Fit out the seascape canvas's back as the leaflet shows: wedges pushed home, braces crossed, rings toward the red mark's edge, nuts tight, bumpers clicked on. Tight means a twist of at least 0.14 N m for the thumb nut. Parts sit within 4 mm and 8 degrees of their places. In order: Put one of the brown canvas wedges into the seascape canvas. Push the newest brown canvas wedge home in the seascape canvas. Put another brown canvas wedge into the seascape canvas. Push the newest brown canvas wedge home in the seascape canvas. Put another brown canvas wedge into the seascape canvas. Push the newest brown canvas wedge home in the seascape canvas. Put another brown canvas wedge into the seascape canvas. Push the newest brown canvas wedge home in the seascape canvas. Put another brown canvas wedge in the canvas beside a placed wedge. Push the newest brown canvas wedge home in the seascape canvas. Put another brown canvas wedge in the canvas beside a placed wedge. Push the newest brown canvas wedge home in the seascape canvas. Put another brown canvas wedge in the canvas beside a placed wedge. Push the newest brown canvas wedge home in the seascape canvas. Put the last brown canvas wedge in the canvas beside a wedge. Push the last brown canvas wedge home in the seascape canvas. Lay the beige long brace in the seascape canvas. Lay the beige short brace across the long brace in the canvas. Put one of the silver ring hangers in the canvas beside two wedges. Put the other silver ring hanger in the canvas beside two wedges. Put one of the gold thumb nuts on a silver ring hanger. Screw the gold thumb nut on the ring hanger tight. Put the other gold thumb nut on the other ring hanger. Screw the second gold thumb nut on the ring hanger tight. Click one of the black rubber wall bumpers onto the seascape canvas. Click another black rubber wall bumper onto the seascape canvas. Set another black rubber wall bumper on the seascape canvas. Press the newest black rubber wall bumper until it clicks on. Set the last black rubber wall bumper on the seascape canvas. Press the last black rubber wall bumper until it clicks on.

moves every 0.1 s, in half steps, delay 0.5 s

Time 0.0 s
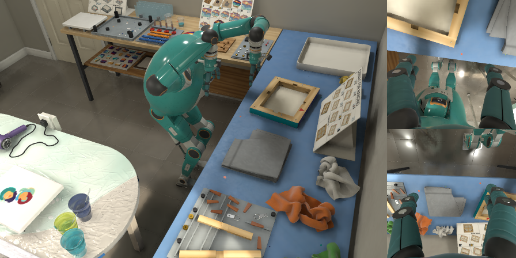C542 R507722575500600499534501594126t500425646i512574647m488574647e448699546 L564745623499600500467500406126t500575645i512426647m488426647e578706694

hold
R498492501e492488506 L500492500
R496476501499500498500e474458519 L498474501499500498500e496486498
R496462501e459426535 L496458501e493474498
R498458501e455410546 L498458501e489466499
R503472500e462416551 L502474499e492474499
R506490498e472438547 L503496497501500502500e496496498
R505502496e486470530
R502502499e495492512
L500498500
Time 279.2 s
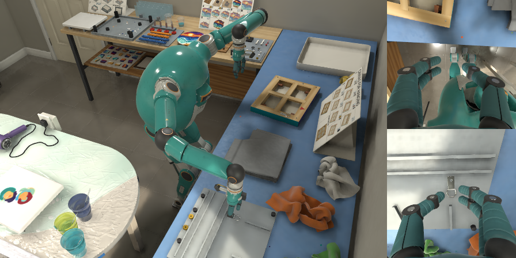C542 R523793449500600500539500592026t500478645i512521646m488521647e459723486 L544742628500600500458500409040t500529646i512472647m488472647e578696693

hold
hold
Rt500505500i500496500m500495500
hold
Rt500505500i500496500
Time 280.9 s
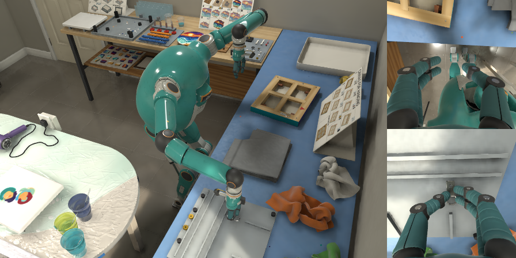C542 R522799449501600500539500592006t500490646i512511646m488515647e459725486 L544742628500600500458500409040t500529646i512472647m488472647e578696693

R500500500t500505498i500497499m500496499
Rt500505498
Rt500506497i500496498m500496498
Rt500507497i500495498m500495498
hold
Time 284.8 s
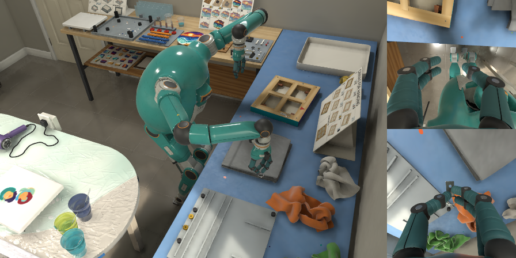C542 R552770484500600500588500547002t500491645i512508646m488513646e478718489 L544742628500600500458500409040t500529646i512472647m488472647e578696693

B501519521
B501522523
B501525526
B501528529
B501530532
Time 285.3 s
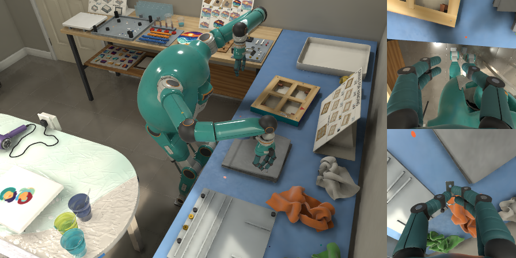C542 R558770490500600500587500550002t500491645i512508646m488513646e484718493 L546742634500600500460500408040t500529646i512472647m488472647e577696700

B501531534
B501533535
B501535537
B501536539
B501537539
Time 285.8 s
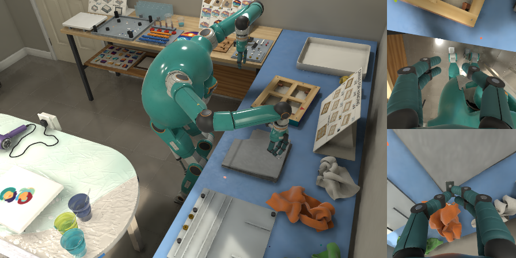C542 R576770511500600500581500558002t500491645i512508646m488513646e502718508 L550742653500600500469500405040t500529646i512472647m488472647e576696723

B501538540
B501538541
B501538541
B501538541
B501538540
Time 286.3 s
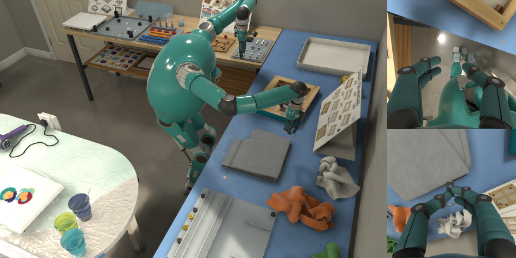C542 R599770545500600500573500569002t500491645i512508646m488513646e526718531 L554742682500600500483500401040t500529646i512472647m488472647e569696754

B501537540
B501536539
B501535537
B501533535
B501532533
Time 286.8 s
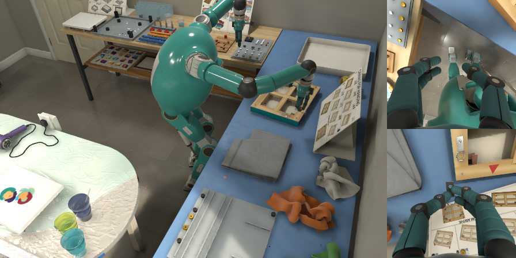C542 R619770587500600500561500579002t500491645i512508646m488513646e549718562 L553742716500600500499500400040t500529646i512472647m488472647e557696789

B501529531
B501527529
B501524526
B501522523
B501519520
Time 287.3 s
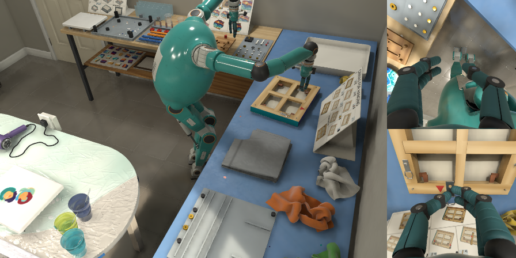C542 R632770629500600500548500587002t500491645i512508646m488513646e566718594 L547742746500600500513500401040t500529646i512472647m488472647e540696819

B501516517
B500512514
B500509510
B500506507
B500503503
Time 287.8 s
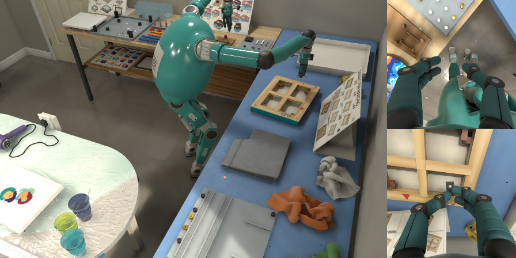C542 R637770660500600500539500592002t500491645i512508646m488513646e576718618 L540742768500600500524500403040t500529646i512472647m488472647e525696839

hold
hold
R508506494500508500500
R514512488500518500500
R523524483500524500500
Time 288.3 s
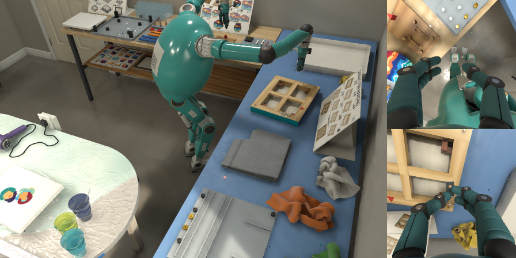C542 R638770674500600500534500594002t500491645i512508646m488513646e579718629 L536742777500600500528500404040t500529646i512472647m488472647e518696848

R529534478500526500500
R527542477500522500500
R524542479500516500500
R520532486
R512522492
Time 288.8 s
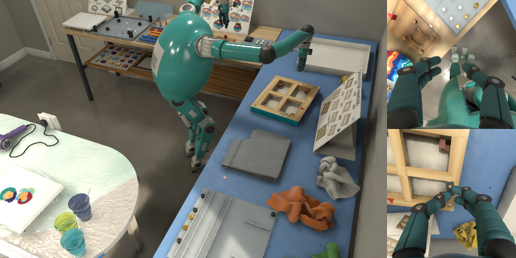C542 R639771673500600500540500591002t500491645i512508646m488513646e579719630 L536742777500600500529500404040t500529646i512472647m488472647e518696848

hold
R500502500500500497500
hold
hold
hold
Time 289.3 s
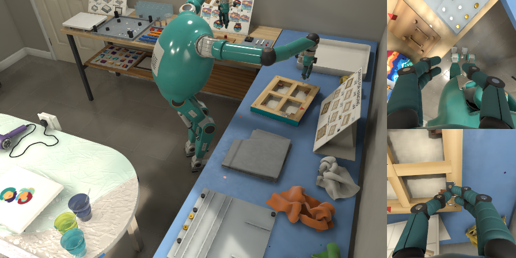C542 R646781668499600500555500583002t500491645i512508646m488513646e581723632 L536742777500600500529500404040t500529646i512472647m488472647e518696848

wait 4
R501506504499500498500
R504514507498498494500
R505524509496496493500
R505526509498498491500
R504520505498498494500
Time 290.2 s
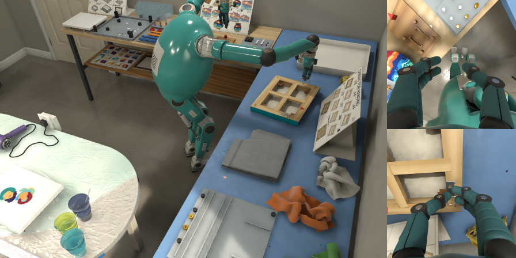C542 R647782668500600500555499583002t500491645i512508646m488513646e581724632 L536742777500600500529500404040t500529646i512472647m488472647e518696848

R503510500
hold
hold
hold
R502502499502500499500
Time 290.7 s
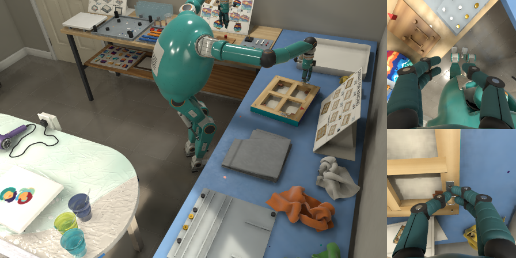C542 R648787670506600498554498584002t500491645i512508646m488513646e581726632 L536742777500600500529500404040t500529646i512472647m488472647e518696848

R503504500
R503504500499500498500
R503506497499500498500
R502508499
R502508499
R500510500
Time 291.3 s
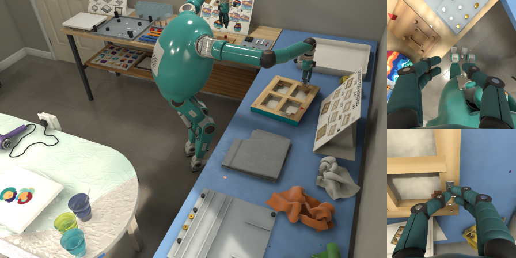C542 R649788669507600498553498584002t500491645i512508646m488513646e581726632 L536742777500600500529500404040t500529646i512472647m488472647e518696848

R500510500
R500510500
R501506502
R500504500
hold
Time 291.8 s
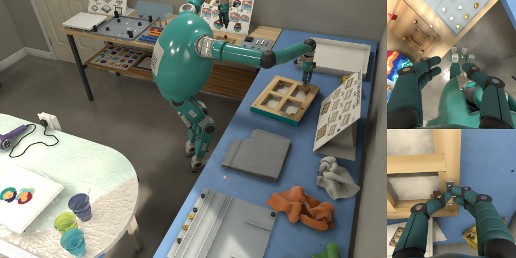C542 R649790669508600498553498584002t500491645i512508646m488513646e581727632 L536742777500600500529500404040t500529646i512472647m488472647e518696848

hold
Rt500507497i500495498m500495498
Rt500500498i500501499m500499499
Rt500492500i500508500m500504500
Rt500490501i500510501m500505501
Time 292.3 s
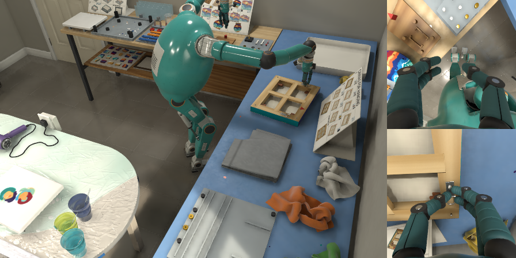C542 R649792669508600498553497584002t500491645i512508646m488513646e581728632 L536742777500600500529500404040t500529646i512472647m488472647e518696848

Rt500490501i500510501m500505501
Rt500493501i500508501
Rt500495501i500506501
Rt500496501
hold
Ri500501501
Ri500498500
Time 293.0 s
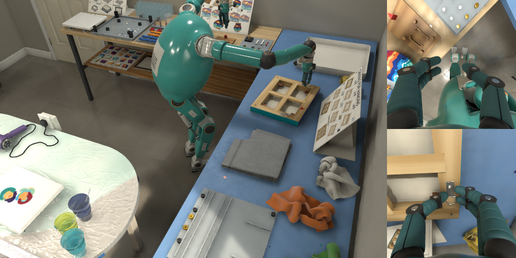C542 R649792669508600498553498584015t500484645i512515646m488517646e581728632 L536742777500600500529500404040t500529646i512472647m488472647e518696848

hold
R500498500
R500492500
R500476500500498500500t500500501
R497458503500496500500t500502500
R488446508501490502500
R476436512501480502500
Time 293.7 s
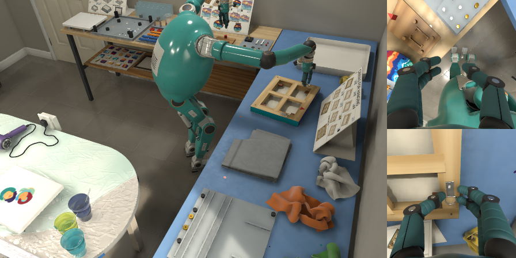C542 R649792669508600498553498584021t500480645i512519647m488518647e581728632 L536742777500600500529500404040t500529646i512472647m488472647e518696848

R466436519501470504500
R460446521500464506500
R464462520501468504500
R473474515500476503500
R485486510500486503500
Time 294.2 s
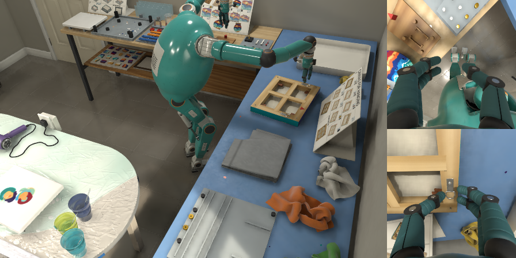C542 R648784670507600498550498587021t500480646i512519647m488518647e580724631 L536742777500600500529500404040t500529646i512472647m488472647e518696848

R495496504500494503500
hold
R500500500
hold
hold
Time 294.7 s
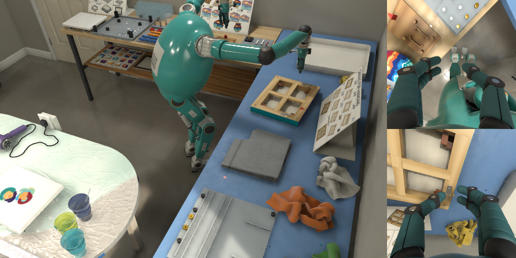C542 R639770675505600500524499597021t500480646i512519647m488518647e578719628 L536742777500600500529500404040t500529646i512472647m488472647e518696848

B500497496
B500494491
B499490487
B499487483
B499484479
B498482474
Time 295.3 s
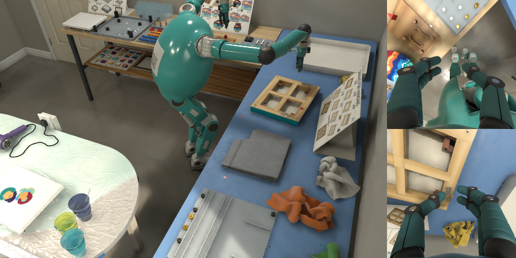C542 R638770675504600500521499598021t500480646i512519647m488518647e578718628 L536742777500600500529500404040t500529646i512472647m488472647e518696848

B498479471
B498476467
B498474464
B497472461
B497469458
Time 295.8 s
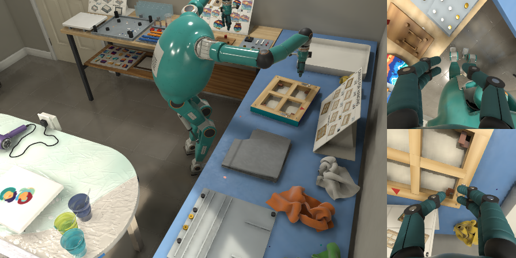C542 R636770661504600500527499596021t500480646i512519647m488518647e574718617 L540742768500600500523500403040t500529646i512472647m488472647e526696840

B497467455
B497466453
B496465451
B496464450
B496463449
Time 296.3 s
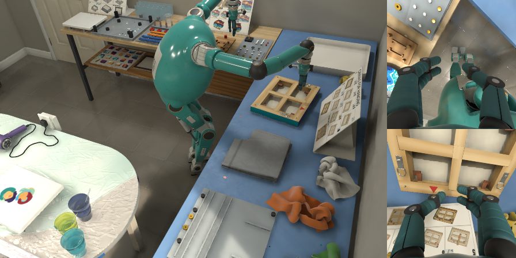C542 R629770627504600499539499592021t500480646i512519647m488518647e561718591 L548742745500600500510500401040t500529646i512472647m488472647e543696819

B496462448
B496462447
B496462447
B496462448
B496462448
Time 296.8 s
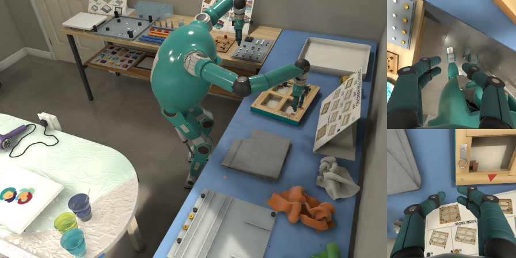C542 R611770581504600499556499583021t500480646i512519647m488518647e538718558 L554742713500600500492500400040t500529646i512472647m488472647e562696785

B496463449
B496464450
B497466453
B497468455
B497469457
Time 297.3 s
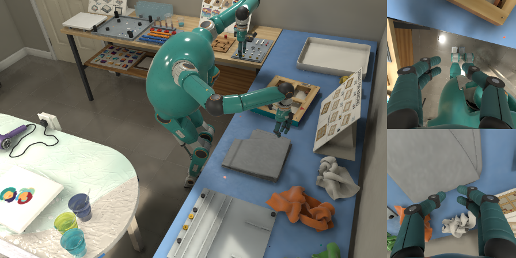C542 R583770535503600498571499570021t500480646i512519647m488518647e507718528 L553742676500600500472500404040t500529646i512472647m488472647e576696746

B497471460
B497473463
B498475466
B498478470
B499481474
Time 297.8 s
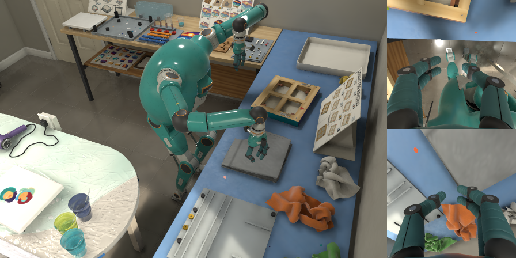C542 R548770499503600497583499556021t500480646i512519647m488518647e472718506 L545742643500600500454500411040t500529646i512472647m488472647e581696707

B499484478
B499487481
B499490485
B499493490
B500496495
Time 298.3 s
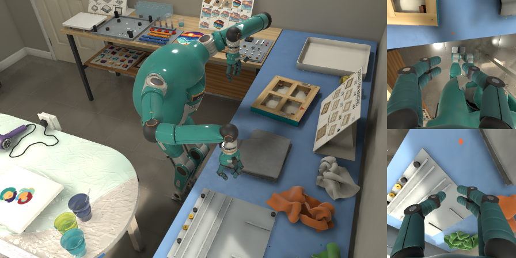C542 R519770476503600497590499543021t500480646i512519647m488518647e445718494 L536742619500600500442500418040t500529646i512472647m488472647e580696678

hold
hold
hold
hold
hold
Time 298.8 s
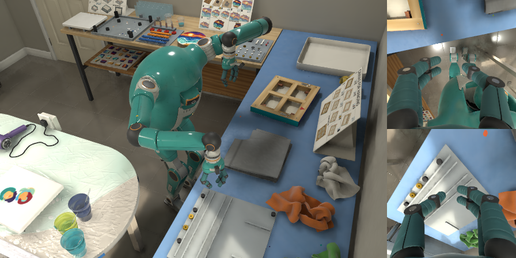C542 R504770467503600497593499537021t500480646i512519647m488518647e431718490 L530742609500600500437500422040t500529646i512472647m488472647e579696664

hold
hold
R493500495500492500500t500496500i500504500m500505500
R484502487500480500500
R474504475501464502500i500504500
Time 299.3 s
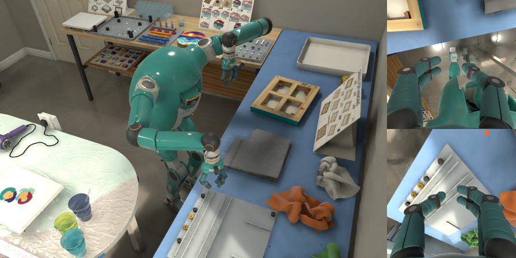C542 R503770467502600497593499537021t500480646i512519647m488518647e431718490 L530742609500600500437500422040t500529646i512472647m488472647e579696664

R463506466501450502500
R452508459501436502500
R445510455503428503500
R444508450503426503500
R446512452501428502500
R448518455501438502500
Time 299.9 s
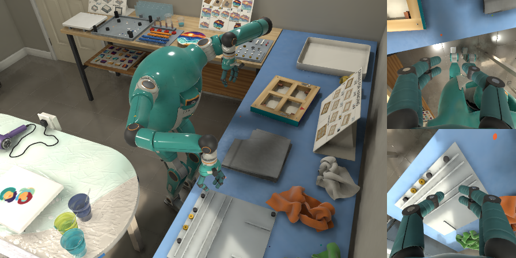C542 R500770464502600497586499551028t500477646i512522647m488522647e428718490 L530742609500600500437500422040t500529646i512472647m488472647e578696664

R452528459500452503500
R456538461498470501500
R462548464498484501500
R467548470
R472542477
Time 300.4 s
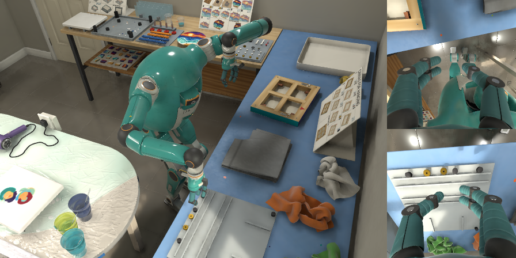C542 R486773451501600500537499593029t500476646i512523647m488523647e422719490 L530742609500600500437500422040t500529646i512472647m488472647e579696664

R480530483
R489520491
R496508495
R499502498
hold
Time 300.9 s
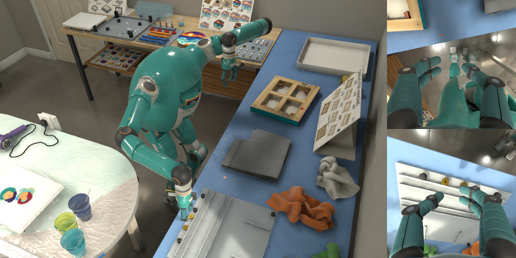C542 R474784441499600500512500599029t500476646i512523647m488523647e419723490 L530742609500600500437500422040t500529646i512472647m488472647e579696664

hold
R500514500
R500528497
R500538497500498497500
R500540497
R500532497
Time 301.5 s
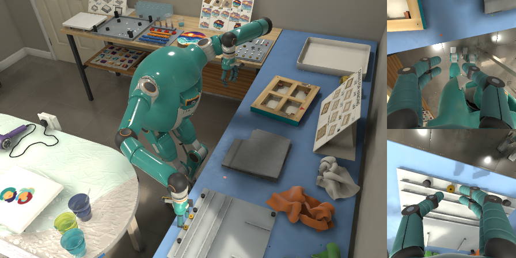C542 R471788438500600500512500599029t500476646i512523647m488523647e418724490 L530742609500600500437500422040t500529646i512472647m488472647e578696664

R500522500
R500514500
R500508500
R500504500
hold
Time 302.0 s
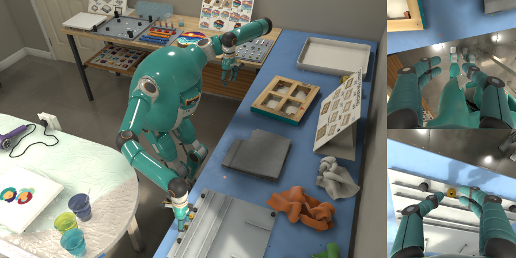C542 R471796438501600500511500599029t500476646i512523647m488523647e419728490 L530742609500600500437500422040t500529646i512472647m488472647e579696664

hold
Rt500509500i500491500m500492500
Rt500502499i500498499m500499499
R501502502t500507498i500495499m500496499
Rt500510497i500493498m500493498
R500500500t500512497i500491498m500491498
Rt500509497
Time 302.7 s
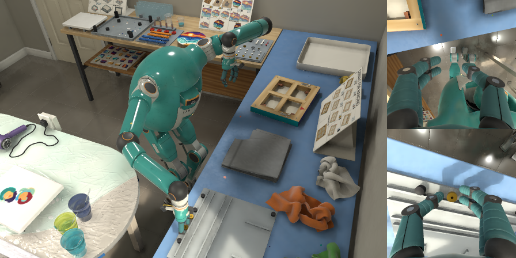C542 R471799438501600500511500599029t500476646i512523647m488523647e419729490 L530742609500600500437500422040t500529646i512472647m488472647e578696664

Ri500495498m500491497
Rt500506498i500497499m500489497
Rt500503499i500501500m500491498
R500502500t500500501i500503502m500494499
Rt500501500
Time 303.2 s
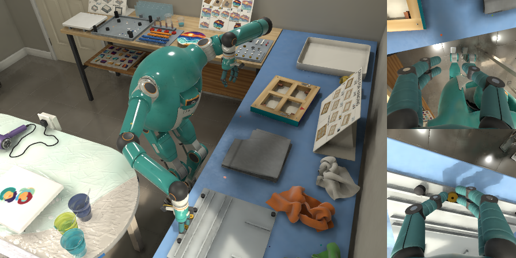C542 R472800438501600500511500599013t500486644i512514645m488518646e419729490 L530742609500600500437500422040t500529646i512472647m488472647e579696664

hold
Rt500504498m500494498
Rt500505498i500499499m500493498
Rt500506498i500498499
R500502500t500506498i500497499m500492498
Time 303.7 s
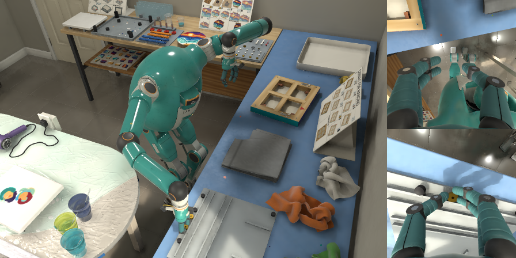C542 R471800438501600500511500599011t500486645i512510644m488518647e419729490 L530742609500600500437500422040t500529646i512472647m488472647e578696664

Rt500507497i500497499m500491497
Rt500507497m500490497
Rt500508497i500498499m500489497
hold
hold
